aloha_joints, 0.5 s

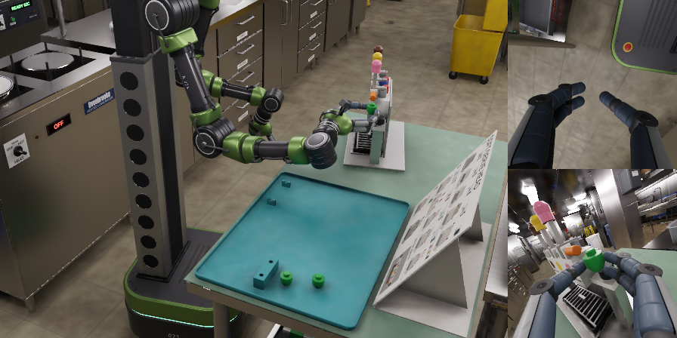R joints 18 15 91 107 -99 29, 636 -159 1083, 69 72 6, 70 -65 -29, 23, tips 0 -17 146, 12 24 147, -12 23 146. L joints 2 -27 109 0 -110 0, 249 227 677, 19 1 -98, -98 -4 -19, 20, tips 0 19 145, 12 -18 147, -12 -18 147. Torso joints 608. Base. Camera 680 -1668 1772, -21 83 -51, 97 24 0
[0.035, -0.477, 1.896, 0.001, -1.921, 0.006, 0.16, 0.000, 0.019, 0.145, 0.012, -0.018, 0.147, -0.012, -0.018, 0.147, 0.310, 0.256, 1.583, 1.860, -1.721, 0.509, 0.18, 0.000, -0.017, 0.146, 0.012, 0.024, 0.147, -0.012, 0.023, 0.146, 0.608, 0.000, 0.000, 0.000]

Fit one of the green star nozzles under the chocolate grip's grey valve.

[0.034, -0.475, 1.895, 0.001, -1.922, 0.007, 0.17, 0.000, 0.019, 0.145, 0.012, -0.018, 0.147, -0.012, -0.018, 0.147, 0.185, 0.060, 1.713, 1.808, -1.560, 0.403, 0.04, 0.000, -0.006, 0.143, 0.012, 0.016, 0.145, -0.012, 0.020, 0.145, 0.608, 0.000, 0.000, 0.000]
